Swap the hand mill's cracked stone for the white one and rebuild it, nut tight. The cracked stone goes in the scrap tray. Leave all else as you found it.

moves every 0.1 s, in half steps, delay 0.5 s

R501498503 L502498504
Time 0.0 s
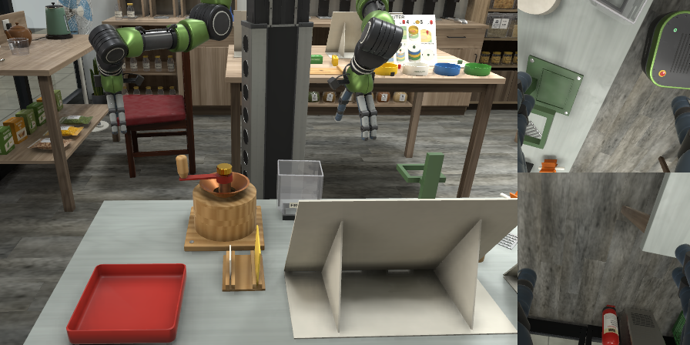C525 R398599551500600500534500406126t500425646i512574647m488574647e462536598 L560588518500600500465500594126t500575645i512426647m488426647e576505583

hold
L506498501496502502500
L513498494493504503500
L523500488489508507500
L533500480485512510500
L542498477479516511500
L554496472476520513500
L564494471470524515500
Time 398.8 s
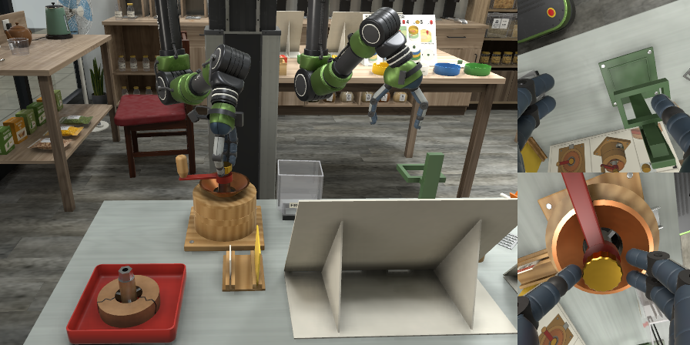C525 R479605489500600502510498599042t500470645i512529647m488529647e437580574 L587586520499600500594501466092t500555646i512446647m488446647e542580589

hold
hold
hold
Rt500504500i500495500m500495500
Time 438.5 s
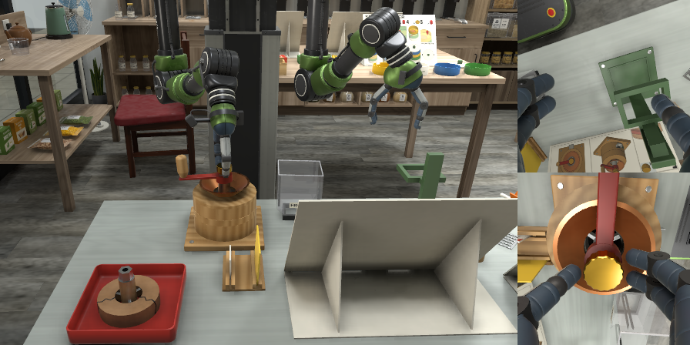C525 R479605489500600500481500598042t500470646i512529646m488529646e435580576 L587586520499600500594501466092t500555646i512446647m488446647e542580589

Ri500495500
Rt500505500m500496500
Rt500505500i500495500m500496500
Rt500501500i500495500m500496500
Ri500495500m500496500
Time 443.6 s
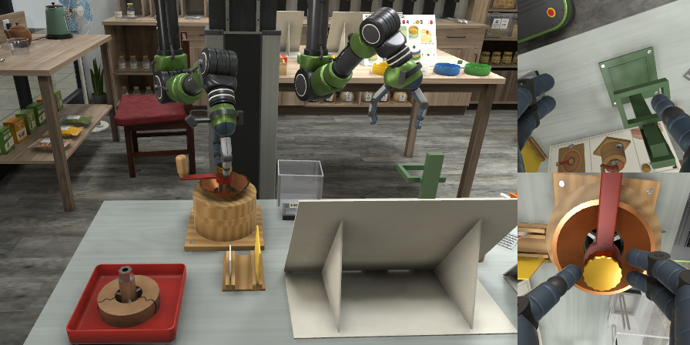C525 R479605489500600500479500598042t500470646i512529646m488529646e435580577 L587586519499600500594501466092t500555646i512446647m488446647e542580589

Rt500499500i500495500
Ri500495500m500495500
Rt500503500i500499500m500499500
Rt500510497i500496498m500496498
Rt500516495i500492497m500492497
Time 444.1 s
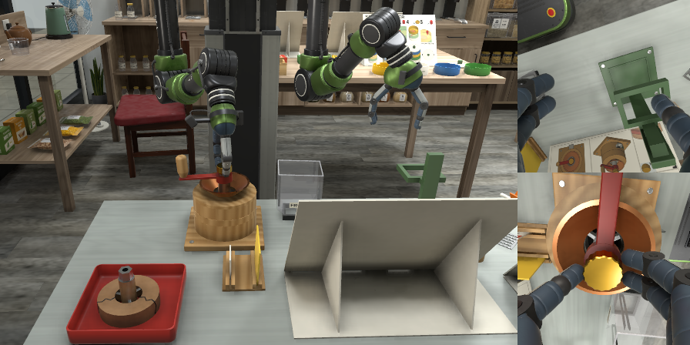C525 R479605489500600500479500598033t500474646i512524646m488524646e435580577 L587586519499600500594501466092t500555646i512446647m488446647e542580589

R499498502500502500500t500516494i500489496m500490496
R499498502500512500500t500515495m500490497
R498498503500524500500m500489497
R498498503500540500500
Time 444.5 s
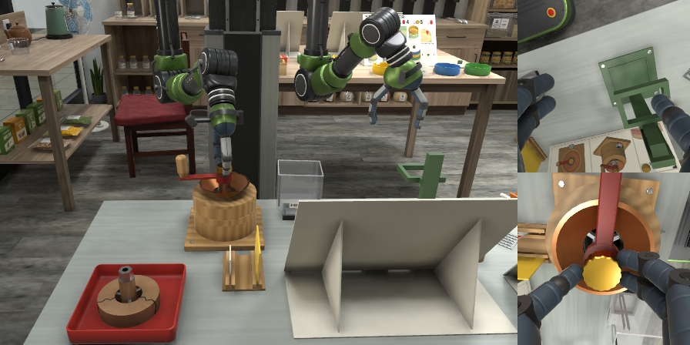C525 R479605489500600500479500598031t500472646i512521647m488520647e435580577 L587586520499600500594501466092t500555646i512446647m488446647e542580589

R499498502500554500500
R499498502500564500500
R499498502500568500500
R498498503500570500500
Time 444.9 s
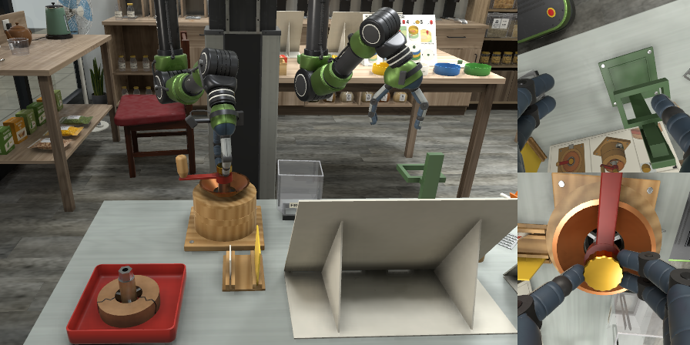C525 R479606489500600500481500598028t500475645i512521646m488520646e435580576 L587586519499600500594501466092t500555646i512446647m488446647e542580589

R498498503499572502500t500510498i500492498m500493498
R498498503499572502500
R498498503499570502500t500511497i500491498m500492498
R499498502500566500500t500512496
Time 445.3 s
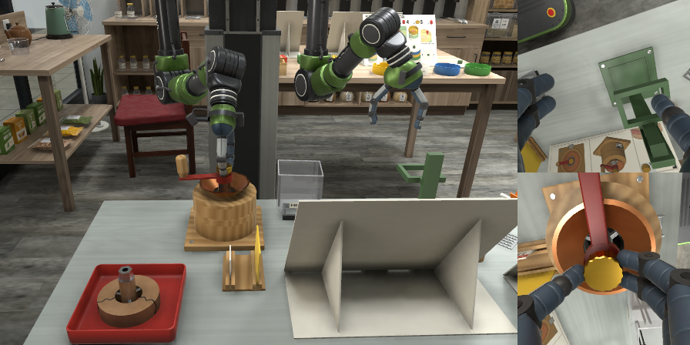C525 R479606489501600501508499600028t500475645i512520646m488520646e436580575 L587586519499600500594501466092t500555646i512446647m488446647e542580589

R499498502500558500500t500513496m500491497
R499498502502548501500i500491497
R499498502502538501500
R499498502500524500500t500513496i500490497
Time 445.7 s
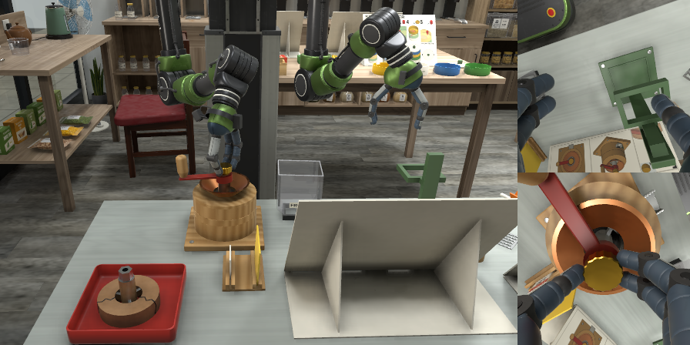C525 R479605489501600500548499588028t500475645i512520646m488520646e440579571 L587586519499600500594501466092t500555646i512446647m488446647e542580589

R498498503500512500500t500510497i500493498m500493498
Rt500503499i500497499m500498499
Rt500499500i500501500m500501500
Rt500498500i500502500m500502500
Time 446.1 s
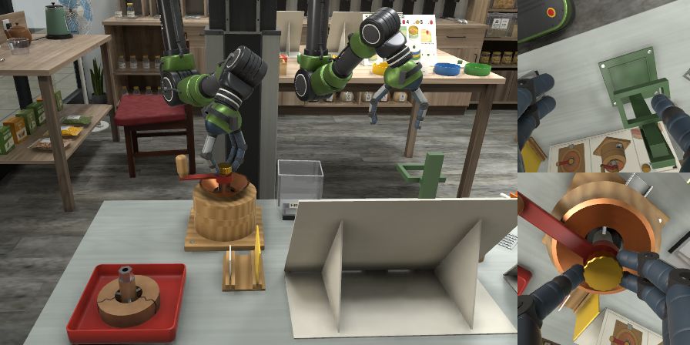C525 R479605489501600500576500565028t500475645i512520647m488520646e443578566 L587586519499600500594501466092t500555646i512446647m488446647e542580589

Rt500497500i500504500m500503500
Rt500496500i500504500m500504500
Rt500495500i500507500m500507500
Rt500498500
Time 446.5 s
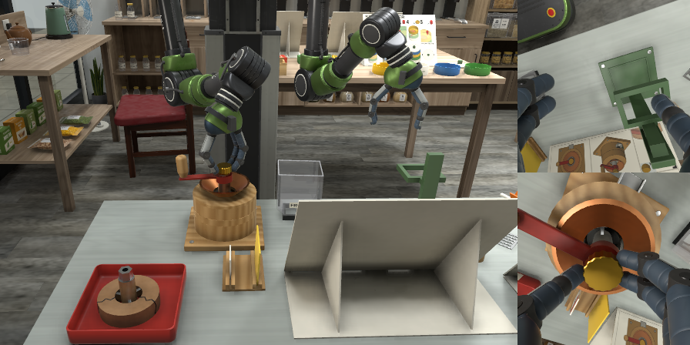C525 R479605489501600500582499557030t500474645i512521647m488521646e444578565 L587586519499600500594501466092t500555646i512446647m488446647e542580589

Rm500504500
Rt500501500
R499498502500496500500
R499498502500478500500
R499498502500452500500
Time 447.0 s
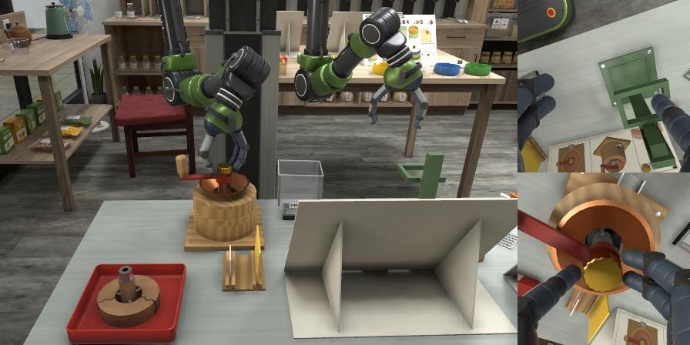C525 R479605489501600500582499557040t500469645i512527647m488527647e444578565 L587586520499600500594501466092t500555646i512446647m488446647e542580589

R499500502498418499500
R499500502498394499500
R496500502498378499500
R497498501498376499500
R497498501497390498500
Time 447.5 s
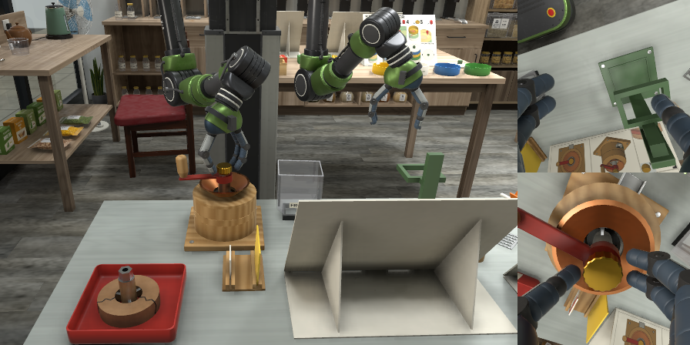C525 R479605489500600500580499560043t500470645i512529647m488529647e444578565 L587586519499600500594501466092t500555646i512446647m488446647e542580589

R500498500497414498500
R500498500497446498500
R499498502498474499500
hold
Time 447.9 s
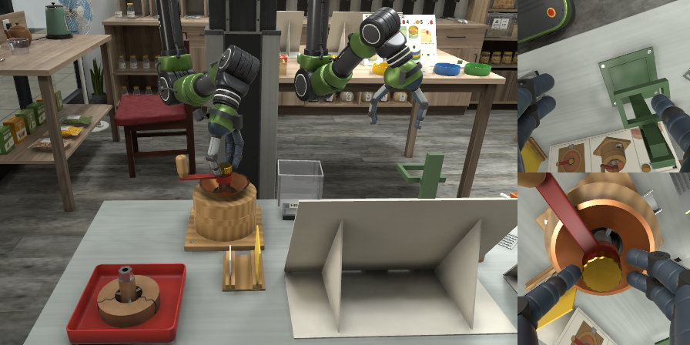C525 R479606489500600501537499593043t500470645i512529647m488529647e439579571 L587586520499600500594501466092t500555646i512446647m488446647e542580589

hold
R499500502
hold
hold
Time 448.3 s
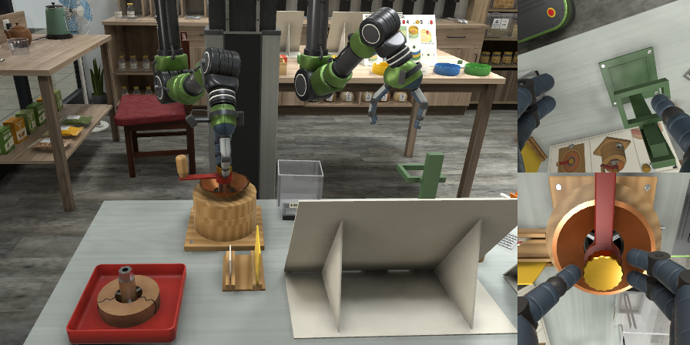C525 R479605489500600500483500599043t500470645i512529647m488529647e435580576 L587586520499600500594501466092t500555646i512446647m488446647e542580589

hold
Rt500504500i500496500m500496500
Ri500495500m500495500
Rt500504500i500495500
Rt500504500i500495500m500495500
Rt500504500i500495500m500495500
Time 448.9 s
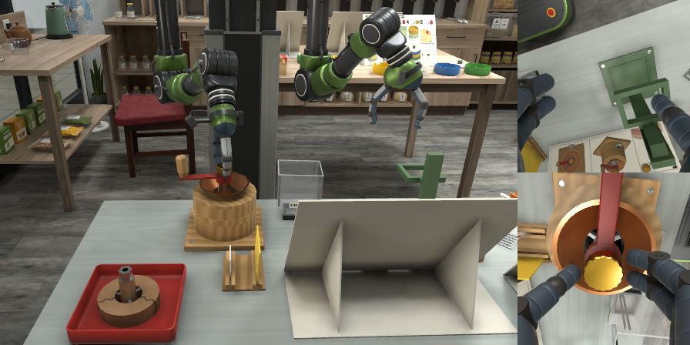C525 R479606489501600500479500598043t500470645i512529647m488529647e435580577 L587586519499600500594501466092t500555646i512446647m488446647e542580589

Rt500499500i500495500m500495500
Rt500499500i500498500m500495500
Rt500503499i500498499m500499499
Rt500510497i500494498m500495498
Rt500515496i500490497m500492497
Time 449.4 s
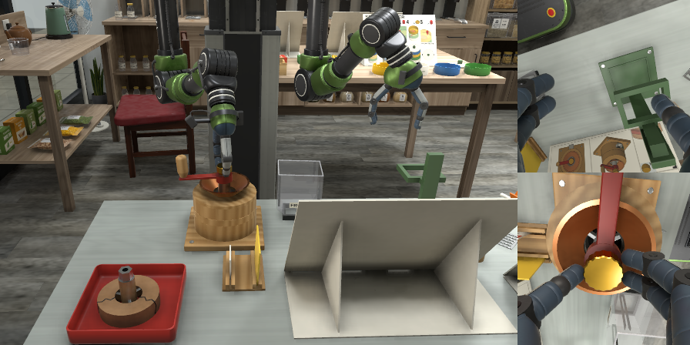C525 R479606489501600500479500598033t500474645i512524647m488524646e435580577 L587586520499600500594501466092t500555646i512446647m488446647e542580589

R499498502500502500500t500516495i500489497m500490497
R498498503500512500500
R498498503500524500500i500488497m500489497
R498498503500540500500
R499498502500554500500
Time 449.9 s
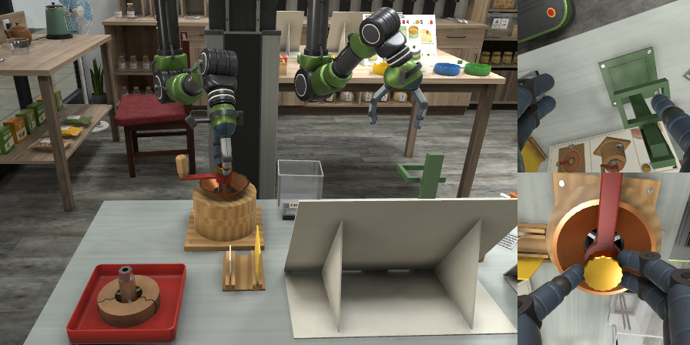C525 R479606489501600500479500598029t500475645i512521646m488521646e435580577 L587586520499600500594501466092t500555646i512446647m488446647e542580589

R499498502500564500500
R499498502500568500500
R498498503500570500500
R498498503499572502500
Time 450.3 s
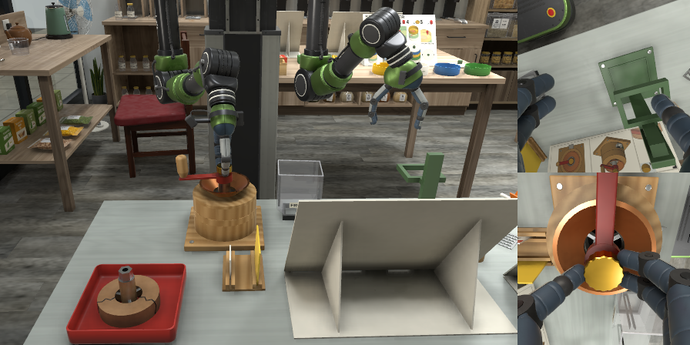C525 R479606489501600500487500599027t500476645i512521647m488520646e435580576 L587586519499600500594501466092t500555646i512446647m488446647e542580589

R498498503499572502500
R498498503500570500500
R498498503500564500500
R498498503502558501500
